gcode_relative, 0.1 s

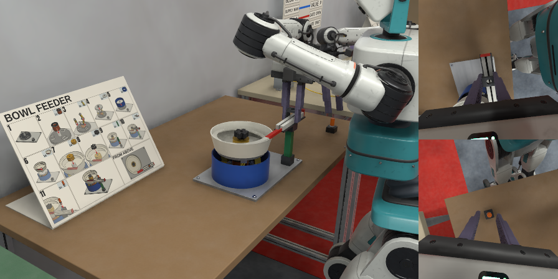R 243 -351 88, -22 14 -97, 55 83 0, 45. L 313 -11 158, 0 -1 -100, -98 18 0, 28. Base. Camera -3 1279 640, 38 -84 -39, -91 -42 0

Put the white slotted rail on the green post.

T2 G91 G1 X-0.2 Y-0.1 Z-3.9 A0.0 B0.0 C0.0 S0.0
